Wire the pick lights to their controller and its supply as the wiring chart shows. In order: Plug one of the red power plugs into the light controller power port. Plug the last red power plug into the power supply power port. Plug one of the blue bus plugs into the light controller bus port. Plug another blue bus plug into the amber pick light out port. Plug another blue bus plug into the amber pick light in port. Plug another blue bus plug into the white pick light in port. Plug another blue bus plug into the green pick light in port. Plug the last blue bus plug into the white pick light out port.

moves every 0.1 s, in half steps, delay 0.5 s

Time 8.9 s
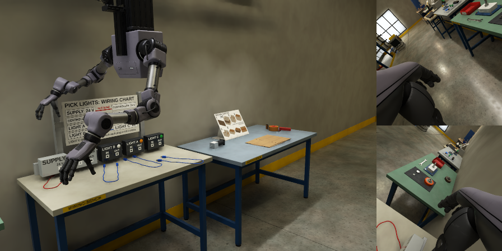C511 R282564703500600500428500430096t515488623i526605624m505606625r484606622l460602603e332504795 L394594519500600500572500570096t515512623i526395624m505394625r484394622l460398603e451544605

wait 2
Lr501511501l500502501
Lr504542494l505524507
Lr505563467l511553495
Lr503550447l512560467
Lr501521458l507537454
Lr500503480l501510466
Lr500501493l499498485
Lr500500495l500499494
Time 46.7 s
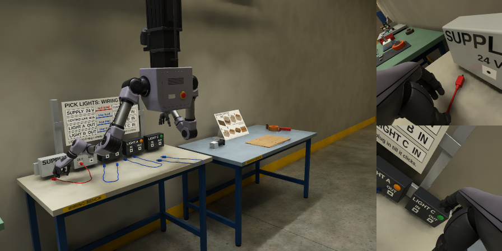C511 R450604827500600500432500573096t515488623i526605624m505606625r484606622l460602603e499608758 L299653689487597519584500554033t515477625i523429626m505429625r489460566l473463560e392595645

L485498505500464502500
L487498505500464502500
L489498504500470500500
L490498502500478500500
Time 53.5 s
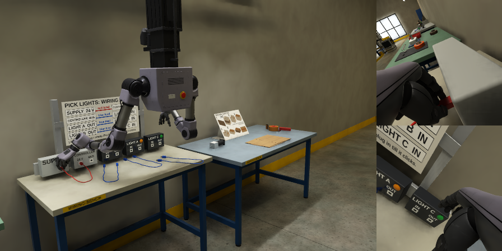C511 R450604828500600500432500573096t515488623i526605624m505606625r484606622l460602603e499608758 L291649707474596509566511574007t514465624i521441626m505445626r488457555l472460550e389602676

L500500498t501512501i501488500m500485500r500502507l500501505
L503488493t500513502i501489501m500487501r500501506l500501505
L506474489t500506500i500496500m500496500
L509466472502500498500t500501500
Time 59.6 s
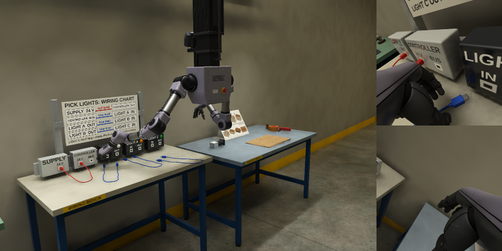C511 R520604896500600500432500573096t515488623i526605624m505606625r484606622l460602603e569608827 L348655750494597525597500525032t515477625i523430625m505429625r489460566l473462560e448588713

Lt500495500i499505500m500505500
Lt500495500i499505500m500504501
Lt500500499i500501500m500504501
Lt500497499i500502499m500501500
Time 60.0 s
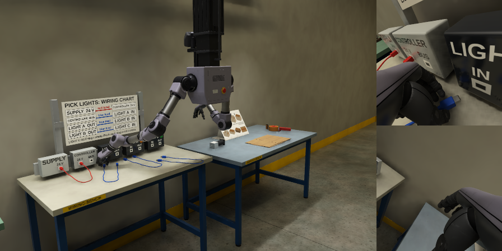C511 R520604897500600500432500573096t515488623i526605624m505606625r484606622l460602603e569608827 L346660753493596526597500525021t515471625i522435625m505435625r489460566l473462560e447591720

Lt502482494i499509497m500506497r500499498l500500498
Lt504469487i499516494m500512493r500500497
Lt505462480i498521491m500517490r500500497l500500497
L502502500t505463481m500517491r500500497
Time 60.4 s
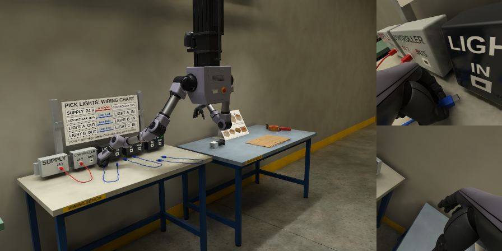C511 R520604897500600500432500573096t515488623i526605624m505606625r484606622l460602603e569608827 L345661753493596526597501525012t515467625i522439626m505440626r489460566l473462560e447591721

Lt506465482r500500497l500500498
Lr500500497l500500498
L502500500i498522491m500518490r500500497l500500498
L505488495
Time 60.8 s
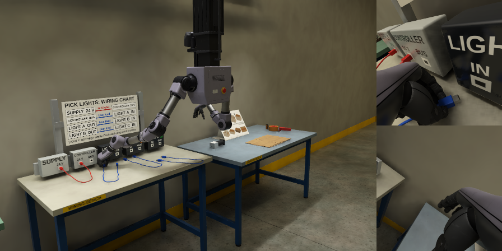C511 R520604897500600500432500573096t515488623i526605624m505606625r484606622l460602603e569608827 L345661753493596526597501525009t515464624i522440626m505441625r489460564l473462558e447591721

L508474488500498500500t505466484i498520492m500516492r500499497l500499498
L502466477498486500500t504473489i499517494m500513494l500499498
L494466471498474502500r500499498l500499498
L488474472498468502500t505471487i498518493m500515493r500499499l500499498
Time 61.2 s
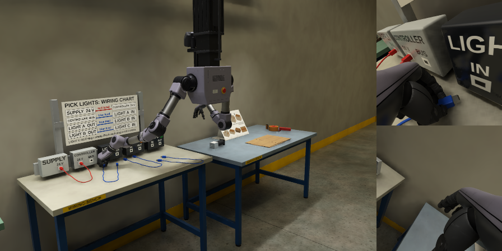C511 R520604897500600500432500573096t515488623i526605624m505606625r484606622l460602603e569608827 L346661753493596526597500525008t514464624i522440626m505441625r489460560l473462555e447591721

L484482471498466502500t505472488r500499499
L480486473499466504500t505469486i498519492m500516492r500499499l500499499
L482486471496466503500t505471487i498518493m500515493r500499499l500499499
L482486473496466503500
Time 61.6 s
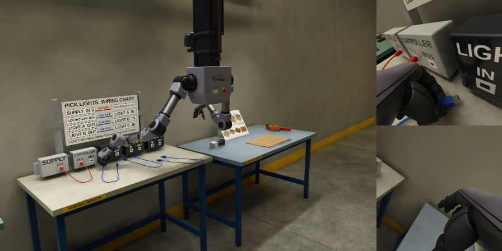C511 R520604896500600500432500573096t515488623i526605624m505606625r484606622l460602603e569608828 L346656749491597524595501532008t513463624i522439626m505441625r488459557l473462553e448589715

L482486473496466503500
L484488479496470503500t505472488m500514493
L488492482498478502500
L494496491498488502500
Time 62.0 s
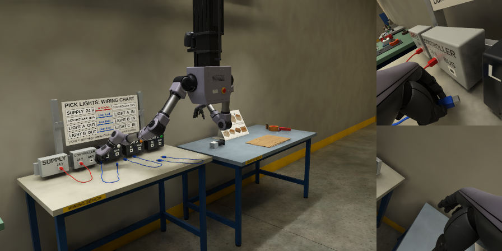C511 R520604897500600500432500573096t515488623i526605624m505606625r484606622l460602603e569608827 L342652743483596520583504555008t513464624i522440626m505441626r488458556l472460551e446588717

L497498496498496500500
hold
hold
hold
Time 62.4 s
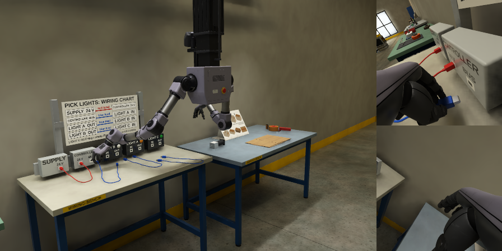C511 R520604897500600500432500573096t515488623i526605624m505606625r484606622l460602603e569608827 L338649737477596514569506573008t513464624i522440626m505441626r488457555l472460551e443588721

hold
hold
hold
hold
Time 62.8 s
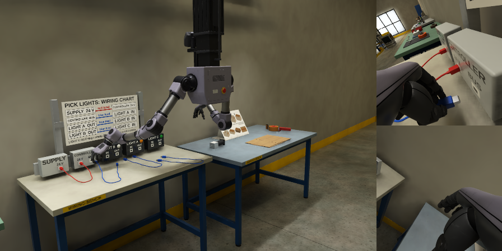C511 R520604897500600500432500573096t515488623i526605624m505606625r484606622l460602603e569608827 L338648736476596512566507575008t513464624i522440626m505441626r488457555l472460550e442588722

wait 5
L488502511500486502500
L478502523500476502500
L475498529500482502500t505470487m500515492
L478498525t506467484i498520492m500517491
L485500515t506468485m500516492
L487500515t505472488i499517494m500514493
L487498515
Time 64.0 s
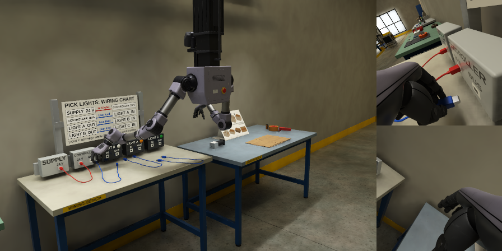C511 R520604896500600500432500573096t515488623i526605624m505606625r484606622l460602603e569608827 L336649738475596511561507579008t513464624i522440626m505441626r488457555l472460550e440589729

L489498514502502502500
L489496518t505470487i498519493m500515493
L487494527505502503500t506467484i498521491m500517491
L484494532505502503500t507464481i498523490m500519490
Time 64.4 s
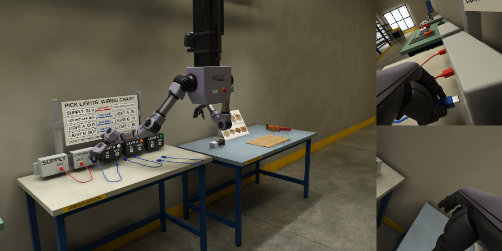C511 R520604897500600500432500573096t515488623i526605624m505606625r484606622l460602603e569608827 L332649743474596509557507582008t513464624i522440626m505441626r488457555l472460550e437588737

L484494532507504505500t508463480i498524490m500521489
L482492534t508463480
L486494531m500521489
hold
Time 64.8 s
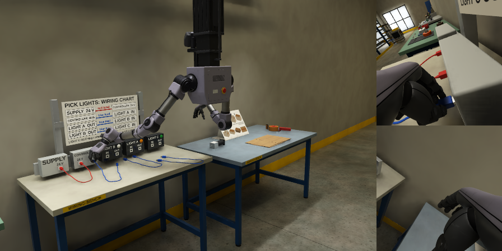C511 R521604896500600500431500573096t515488623i526605624m505606625r484606622l460602603e569608827 L330648744474596510557507582008t513463624i522439626m505440626r488457555l472460550e435588740

L487494529
L491498518504502501500
L495500507500502500500
L500502500498500498500
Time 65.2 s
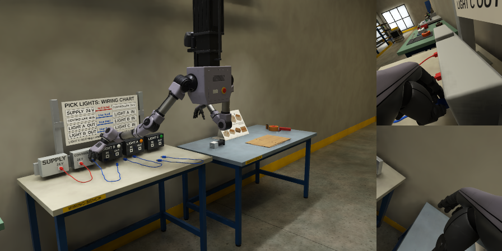C511 R521605896500600500431500573096t515488623i526605624m505606625r484606622l460602603e569608827 L329648746473596511557507582008t512462623i522439627m505439626r488457555l472460550e434587742

L503504493498500498500
L503504493
hold
L503504495
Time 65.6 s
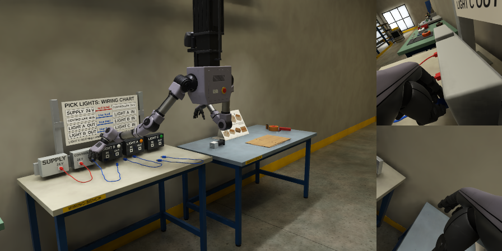C511 R521605896500600500432500573096t515488623i526605624m505606625r484606622l460602603e569608827 L329648746473596510557507582008t512462623i522439627m505439626r488457555l472460550e434587742

hold
hold
L501504496t507467483i498522491m500518490r500500501l500500501
L499504496t504484493i499509495m500507495r500502505l500501504
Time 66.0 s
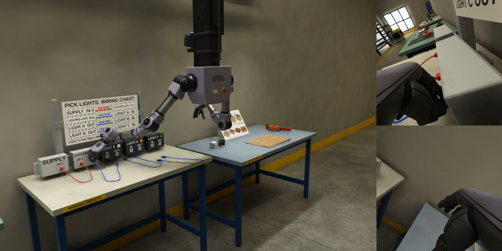C511 R520604897500600500432500573096t515488623i526605624m505606625r484606622l460602603e569608828 L329648745474596509557508582008t513462624i522439627m505440626r488457555l472460550e434587741

Lt503506500i501495499m500494499r500503507l501502507
L501502496t502513500i501490499m500489500r500501506l500500506
L505488493t502515501i501489500m500488501r500500506l500501505
L511472494i501493500m500493501r500500504
L530466508t500504500i500498500m500498500
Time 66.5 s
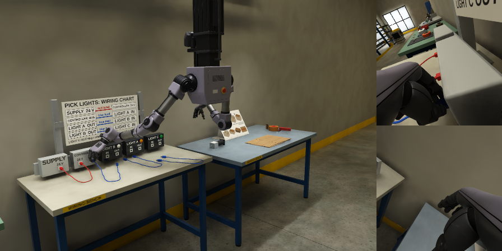C511 R520604897500600500432500573096t515488623i526605624m505606625r484606622l460602603e569608827 L329648745474596509557508582008t513464624i522440626m505441625r488458557l472460552e434587741

L552468526t500499500m500501500
L566482546502502498500i500501500
L575494561
L578500566504502497500
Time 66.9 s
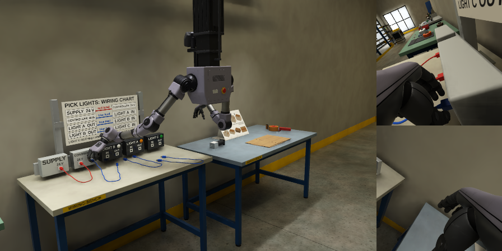C511 R520604897500600500432500573096t515488623i526605624m505606625r484606622l460602603e569608828 L330646744474596509557508582034t515478624i523429625m505429626r489459565l473462559e435588738

L581502568504502497500
L581500570501504496500
L581500570501504496500
L581500570504502497500
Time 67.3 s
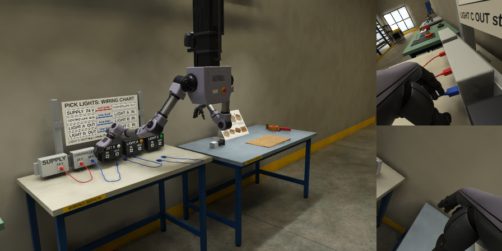C511 R520604896500600500432500573096t515488623i526605624m505606625r484606622l460602603e569608828 L344641753475596509558507581032t515477624i523429625m505430626r489460566l473462559e444593732

L581502568504502497500
L579502568
L581500570502502498500
L581500568502502498500
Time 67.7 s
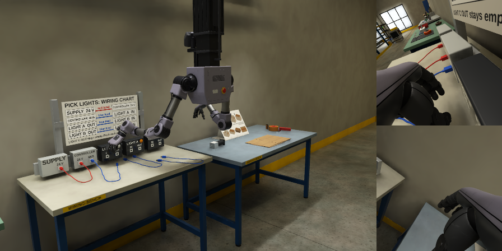C511 R520604897500600500432500573096t515488623i526605624m505606625r484606622l460602603e569608827 L361641767477597511560505580032t515477624i523429625m505430626r489460566l473462559e456600736

L576504566504504497500
L566520566
L556538564502502498500
L535550552502502498500
